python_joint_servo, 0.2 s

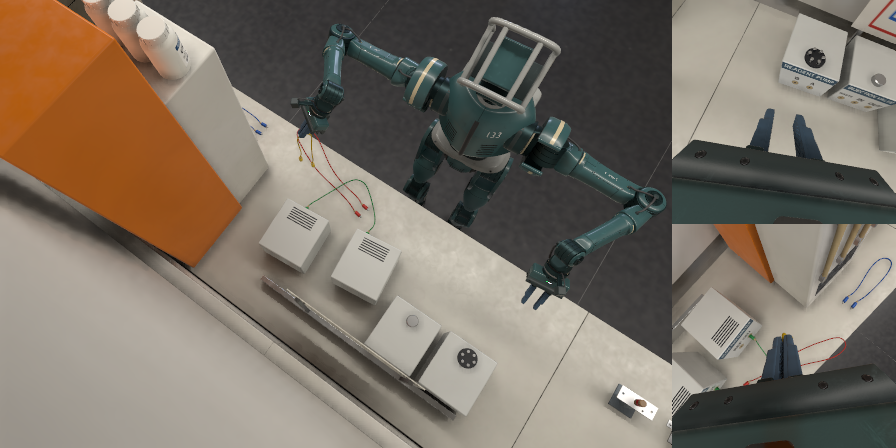R joints 63 93 -36 122 -105 98 62, 387 -477 337, 43 -33 -84, -61 -79 0, 2. L joints 121 90 -112 120 -109 65 38, 469 416 265, 64 4 -77, 7 -100 0, 28. Torso joints 505. Base. Camera 903 71 1711, -22 -20 -96, -54 84 -5
right.servo_j([1.091, 1.625, -0.630, 2.121, -1.834, 1.704, 1.081])
right.gripper.move(0.002)
left.servo_j([2.112, 1.574, -1.959, 2.095, -1.904, 1.129, 0.659])
left.gripper.move(0.028)
torso.move(0.505)
base.move(0.000, 0.000, 0.000)

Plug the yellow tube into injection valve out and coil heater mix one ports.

right.servo_j([1.101, 1.585, -0.612, 2.133, -1.818, 1.733, 1.065])
right.gripper.move(0.000)
